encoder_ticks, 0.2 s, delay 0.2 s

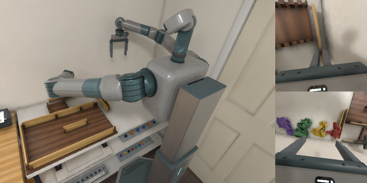R joints 99 16 -85 68 -85 100 -127, 718 -80 371, 0 0 -100, 0 100 0, 128. L joints 68 38 -87 65 66 -55 -56, 798 349 29, 36 0 -93, 93 0 36, 11. Torso joints 802. Base. Camera -352 576 855, 63 -55 -56, -59 -80 12
3172,2229,1077,2822,1082,3182,602,128,2827,2477,1054,2792,2801,1418,1416,11,802,0,0,2048

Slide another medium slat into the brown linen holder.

3172,2229,1077,2822,1082,3182,602,128,2826,2481,1054,2800,2799,1418,1421,14,802,0,0,2048
